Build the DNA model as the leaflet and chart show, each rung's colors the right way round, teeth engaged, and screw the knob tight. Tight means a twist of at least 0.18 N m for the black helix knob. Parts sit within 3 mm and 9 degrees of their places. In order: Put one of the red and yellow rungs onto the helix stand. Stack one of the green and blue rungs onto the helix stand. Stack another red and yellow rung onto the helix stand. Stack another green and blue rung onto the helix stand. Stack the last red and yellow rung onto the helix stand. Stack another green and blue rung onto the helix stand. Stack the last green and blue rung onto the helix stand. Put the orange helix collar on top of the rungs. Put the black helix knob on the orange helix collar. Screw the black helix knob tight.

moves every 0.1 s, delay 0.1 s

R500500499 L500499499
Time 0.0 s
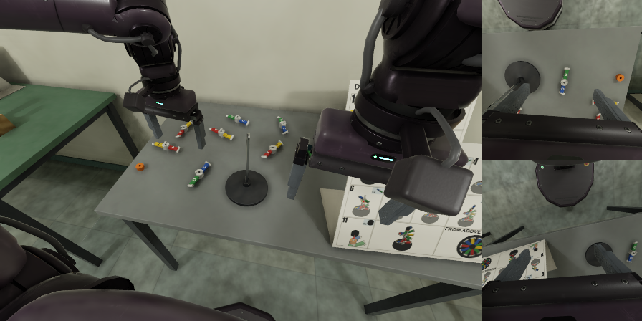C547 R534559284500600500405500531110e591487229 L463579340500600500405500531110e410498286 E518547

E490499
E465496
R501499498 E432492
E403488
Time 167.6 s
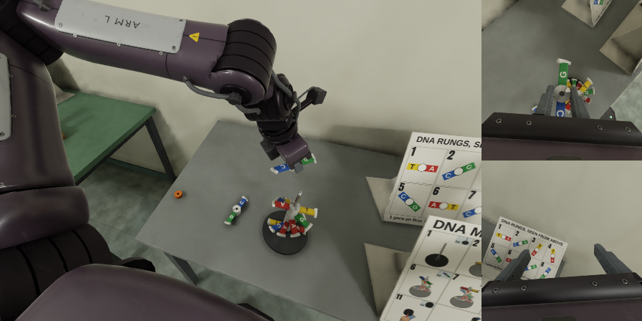C547 R701540263507520598590456502110e616534170 L534587328542589517537500407027e432511318 E526547

hold
hold
L495497498500500499500
hold
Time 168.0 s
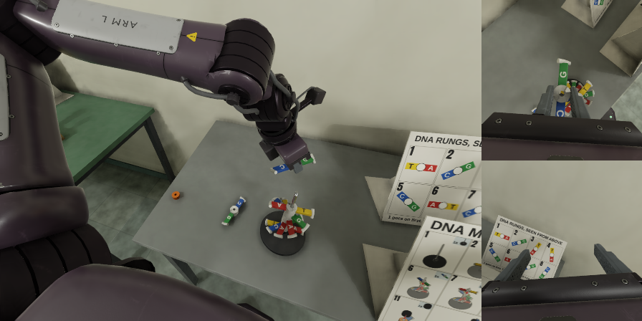C547 R700541262507520598590456502110e614533169 L533587327542589517537500407027e429511317 E526547

L500500500
hold
hold
L498500493
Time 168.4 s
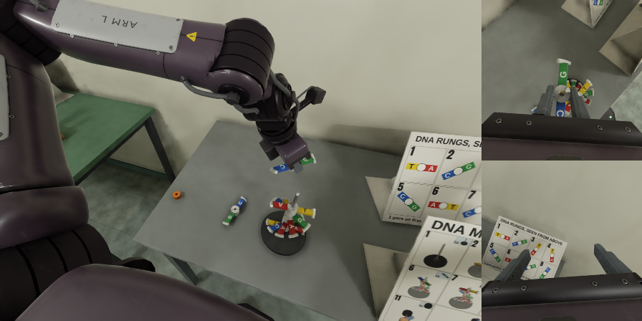C547 R701541262507520598590456502110e614533169 L533587328542589517537500407027e430511317 E526547

L498501487
L500504481
L502508477
L503510478
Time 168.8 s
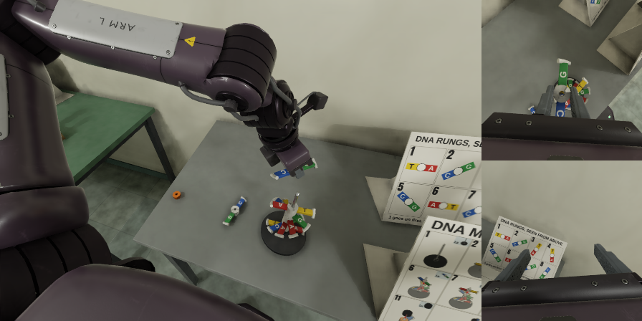C547 R701541262507520598590456502110e614533169 L533588323542589517537500407027e431511317 E526547

L502508483
L501506488
L501505492
L500503496
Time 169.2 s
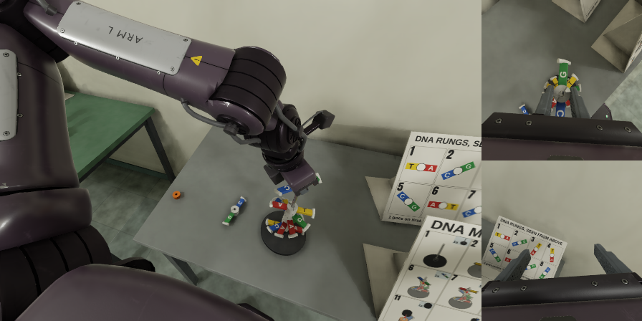C547 R701541262507520598590456502110e614533169 L535592315542589517537500407027e434510318 E526547

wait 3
L498499499
hold
L498500500
L498502500
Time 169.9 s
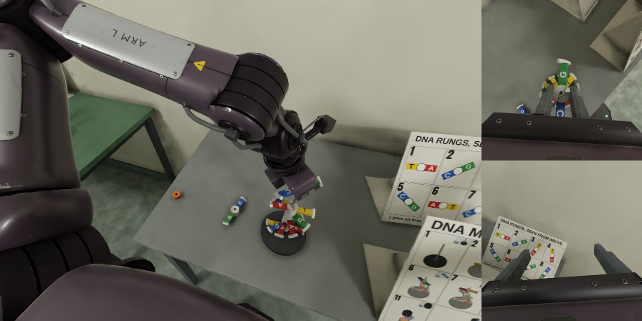C547 R701541262507520598590456502110e614533169 L535593314542589517537500407027e435511318 E526547

L498504500
L499504499
L499504499
L498504499
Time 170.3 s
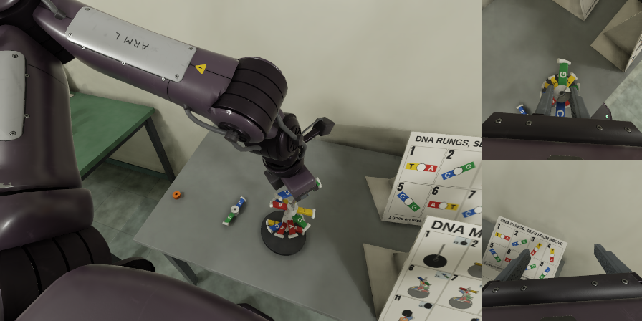C547 R701541262507520598590456502110e614533169 L535594314542589517537500407027e436511319 E526547

L498504499
L498504500
L499504500
L499502499
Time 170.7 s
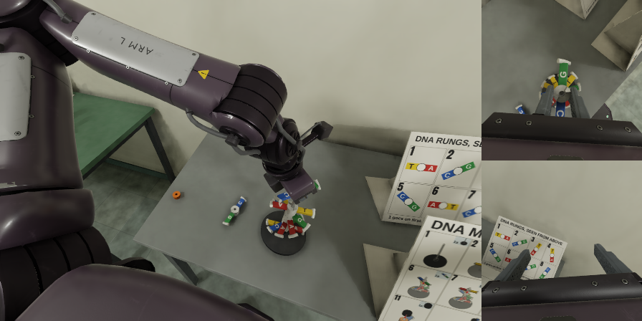C547 R701541262507520598590456502110e614533169 L535596314542589517537500407027e436512320 E526547

L499501499
L498502499
hold
L499501499
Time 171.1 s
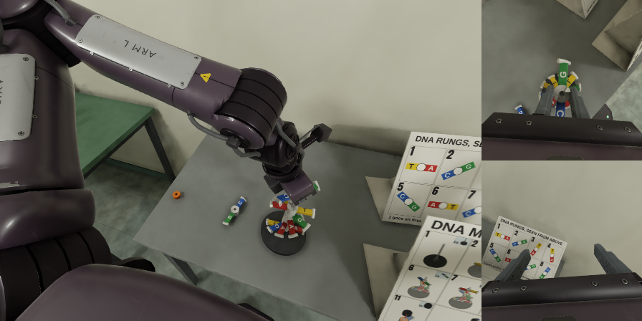C547 R701541262507520598590456502110e614533169 L535598314542589517537500407027e437513320 E526547

L499503499e503498500
L498504500
L499499500
L498499500
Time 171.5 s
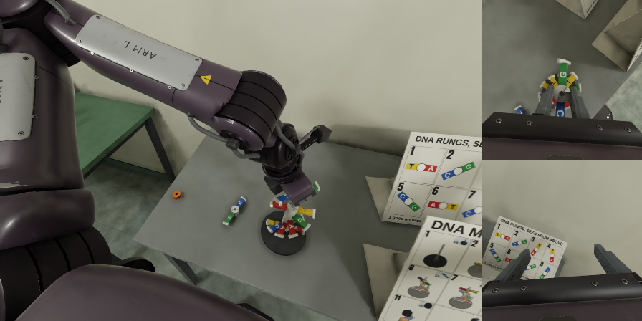C547 R701541262507520598590456502110e614533170 L535598314543589517537500407027e437512320 E526547

hold
hold
L498499499
hold
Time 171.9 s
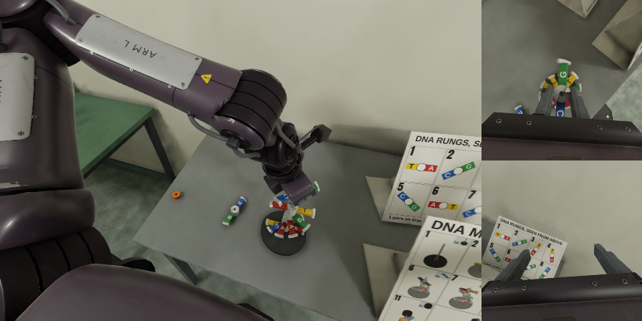C547 R701541262507520598590456502110e614533169 L535598314542589517537500407027e437512320 E526547

hold
hold
L498499499
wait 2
L498501499
hold
L498502500
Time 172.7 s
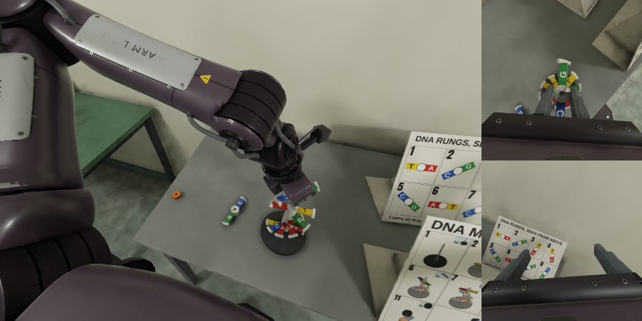C547 R701541262507520598590456502110e614533169 L535598314542589517537500407027e437512320 E526547

L498504500
L499499500500500500500
L498499500
hold
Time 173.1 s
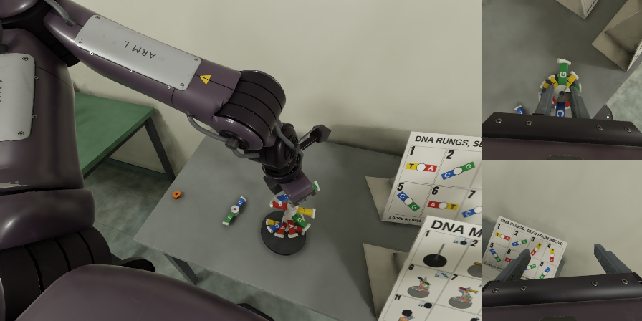C547 R701541262507520598590456502110e614533170 L535598314543589517537500407027e437512320 E526547

hold
hold
hold
hold
hold
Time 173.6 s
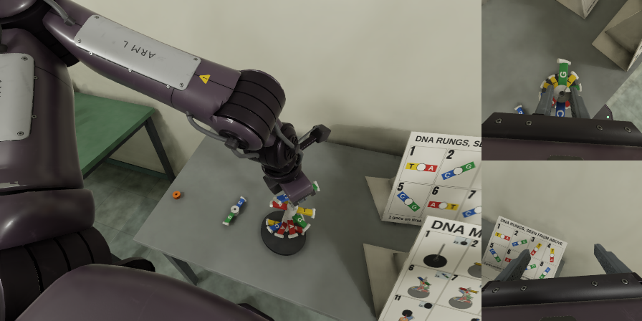C547 R701541262507520598590456502110e614533169 L535598314542589517537500407027e437512320 E526547

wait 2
L499500499
L499501499
hold
L498502499
L498503499
L498505499
L499499499
L499497499
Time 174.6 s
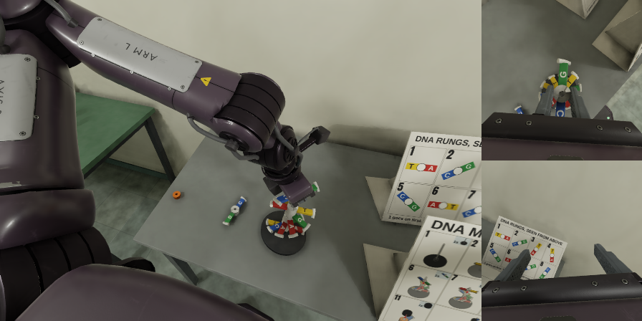C547 R701541262507520598590456502110e614533169 L535599314543589517537500407027e437513320 E526547

hold
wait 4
L498500499
hold
hold
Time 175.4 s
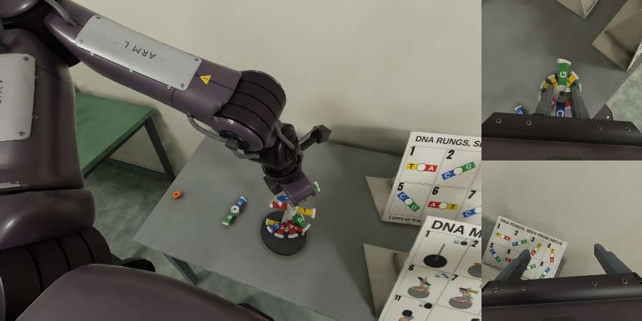C547 R701541262507520598590456502110e614533169 L535598314543589517537500407027e437512320 E526547

L498501499
hold
L498500500
hold
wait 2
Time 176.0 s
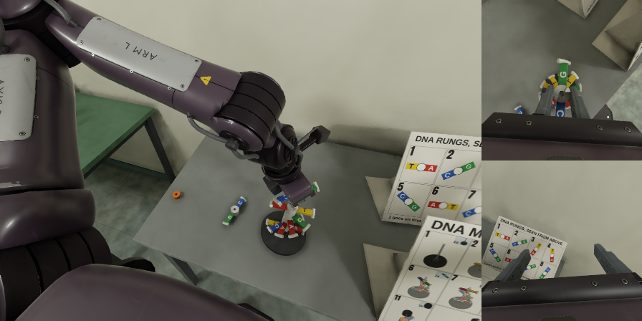C547 R701541262507520598590456502110e614533169 L535599314543589517537500407027e437513320 E526547

L499500499
L498502499
L498503499
L498504499
L498505499
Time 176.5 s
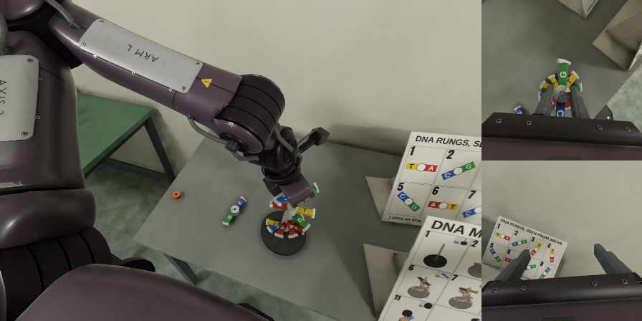C547 R701541262507520598590456502110e614533169 L535600314543589517537500407027e437513320 E526547

L498505499
L499505499
L499505499
L498505499
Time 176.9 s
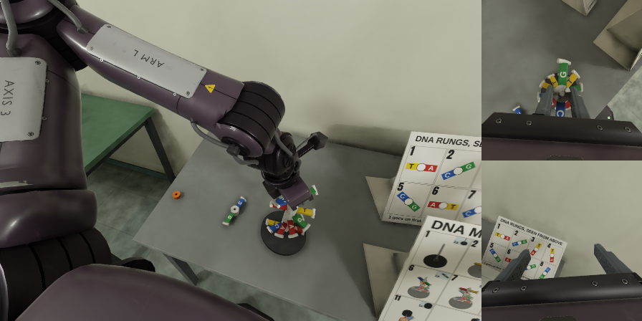C547 R701541262507520598590456502110e614533169 L535602314542589517537500407027e438514321 E526547

L498505499
L498505499
L498505499
L498505499
